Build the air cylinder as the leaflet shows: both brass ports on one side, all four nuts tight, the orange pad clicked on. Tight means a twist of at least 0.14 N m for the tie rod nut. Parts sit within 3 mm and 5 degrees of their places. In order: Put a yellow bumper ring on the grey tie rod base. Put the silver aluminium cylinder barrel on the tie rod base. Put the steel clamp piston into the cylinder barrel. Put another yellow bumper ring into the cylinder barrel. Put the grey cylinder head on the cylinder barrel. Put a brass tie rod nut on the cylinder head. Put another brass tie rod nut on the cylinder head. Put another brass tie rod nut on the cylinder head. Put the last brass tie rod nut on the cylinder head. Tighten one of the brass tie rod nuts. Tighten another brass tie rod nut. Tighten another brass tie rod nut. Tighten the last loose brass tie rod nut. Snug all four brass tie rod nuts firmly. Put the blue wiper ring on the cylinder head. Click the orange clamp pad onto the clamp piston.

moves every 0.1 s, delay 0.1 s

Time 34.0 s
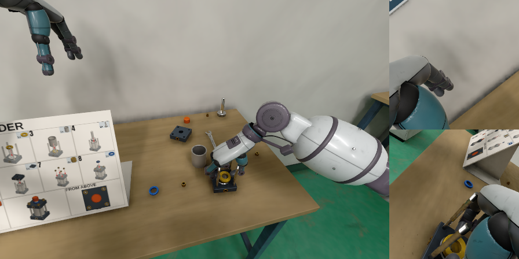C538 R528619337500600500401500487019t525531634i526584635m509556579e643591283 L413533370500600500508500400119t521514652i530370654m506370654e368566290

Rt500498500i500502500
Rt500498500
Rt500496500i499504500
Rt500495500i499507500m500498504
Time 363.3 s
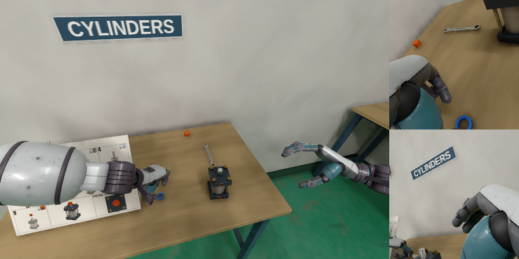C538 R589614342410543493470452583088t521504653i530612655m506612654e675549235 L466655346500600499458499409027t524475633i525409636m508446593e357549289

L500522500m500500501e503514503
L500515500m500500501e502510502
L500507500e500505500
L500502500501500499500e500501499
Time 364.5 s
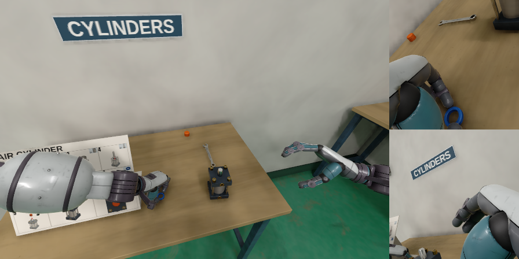C538 R589614342410543493470452583088t521504653i530612655m506612654e675549235 L466664347500600500458500409015t524467634i526417636m508446593e359554290

Lt500505498i500503498m500500499
Lt501504498i501505497m500500497
Lt501500498i501506498m500501496
Lm500500496
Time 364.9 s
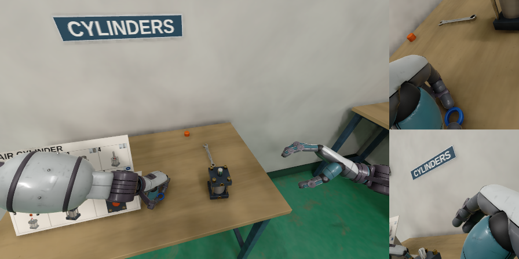C538 R589614342410543493470452583088t521504653i530612655m506612654e675549235 L466664346500600500458500409014t524467633i526421634m508446592e359554290

Lt500496500m500500496
Li501505499m500500496
Lt499496498i501507498m500500496
Lt499495498i501508498m500500496
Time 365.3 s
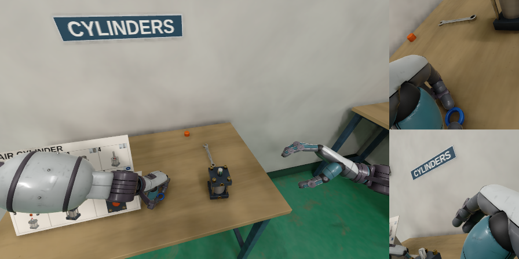C538 R589614342410543493470452583088t521504653i530612655m506612654e675549235 L466664347500600500458500409012t525466633i526421635m508446586e359554290

hold
Lt500494498i502509497m500500497
hold
Lt500494497m500499497
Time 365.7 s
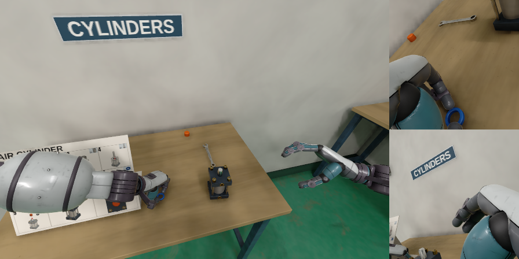C538 R589614342410543493470452583088t521504653i530612655m506612654e675549235 L466664347500600500458500409012t525466634i526422636m508446583e359554290

L500501500
L500499500
L500496500
L500492500
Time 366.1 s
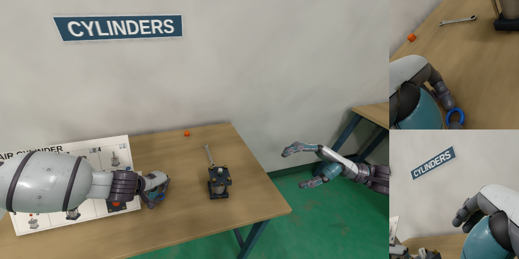C538 R589614342410543493470452583088t521504653i530612655m506612654e675549235 L466664347500600500458500409012t525466634i527422636m509445579e359554290

L500488500
L500483500
L500481500
L500484500
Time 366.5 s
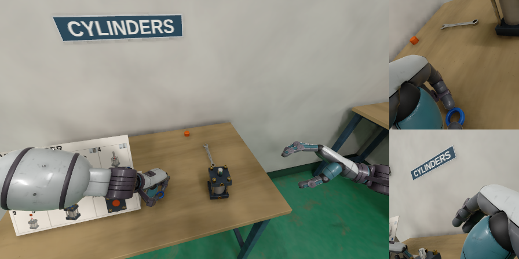C538 R589614342410543493470452583088t521504653i530612655m506612654e675549235 L466659346500600500458500409012t525466634i527422636m509445579e358551289

L500490500
L500496500
hold
L500500500
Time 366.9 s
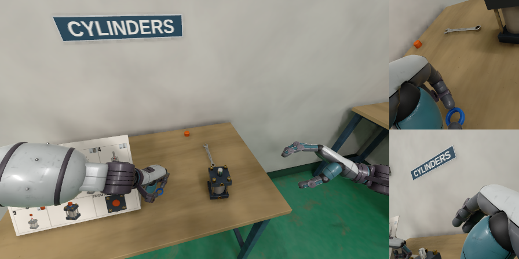C538 R589614342410543493470452583088t521504653i530612655m506612654e675549235 L466654347500600500458500409012t525466634i527422636m509445579e357549288

hold
L500499500
L501494500e502492503
L504488501500499500500e503490504
L513485502500497500500
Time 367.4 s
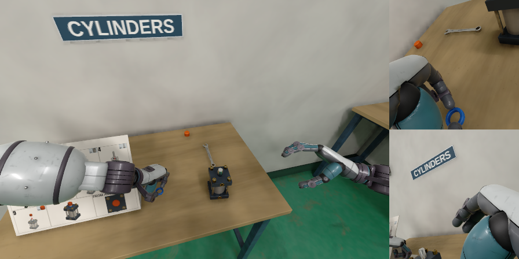C538 R590614342410543493470452583088t521504653i530612655m506612654e675549235 L467653346501600500458500409012t525466634i527422636m509445579e357547288

L524484503500494501500
L537482504499491501500e527500531
L547478506500489500500e537497539
L552475507500488500500e544495542
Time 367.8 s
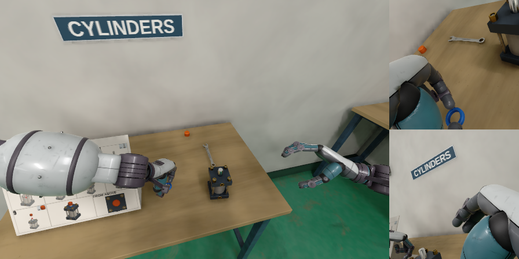C538 R590614342410543493470452583088t521504653i530612655m506612654e675549235 L478645348500600499467500406012t525466634i527422636m509445579e363546295

L552474506500487501500e549495542
L552474506500487501500e552495540
L552476505500487501500e555494538
L551476506501488501500e557493535
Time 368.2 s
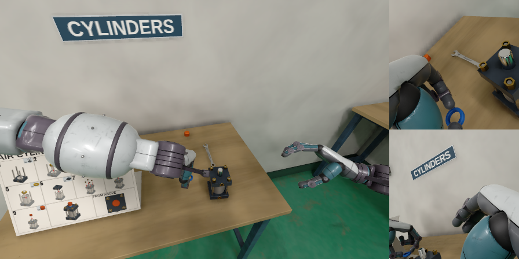C538 R589614342410543493470452583088t521504653i530612655m506612654e675549235 L496636350500600499483499402012t525466634i527422636m509445579e382544311

L550476506501488501500e557493531
L545478506500489500500e551494524
L539480505500490500500e545494519
L529486504501493500500e536496513
